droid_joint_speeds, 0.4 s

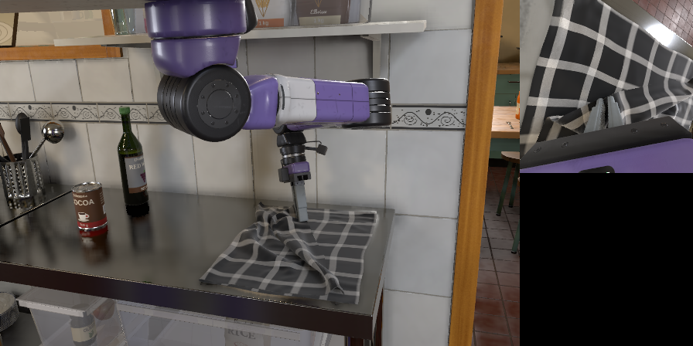R joints -5 82 -104 90 -92 95 -72, 667 312 908, -7 -34 -94, -20 -92 34, 10. Torso joints 480. Camera 55 -740 1416, 41 86 -30, 90 -44 -5

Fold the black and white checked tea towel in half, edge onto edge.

[0.00, 0.00, 0.00, 0.00, 0.01, 0.00, 0.00, 0.96, 0.000]
